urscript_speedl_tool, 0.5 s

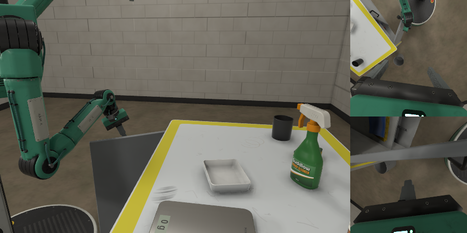R -241 473 1106, 33 93 16, -84 37 -39, 0. L -164 -137 1225, 0 100 0, -58 0 82, 110. Camera 763, 0 32 95, 100 0 0

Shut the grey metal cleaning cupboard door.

speedl(in_tool([0.031, 0.007, -0.003, 0.00, 0.04, 0.09]), a=5) # right
rq_move(255) # right
speedl(in_tool([0.000, 0.001, 0.000, 0.00, 0.00, 0.00]), a=5) # left
rq_move(0) # left
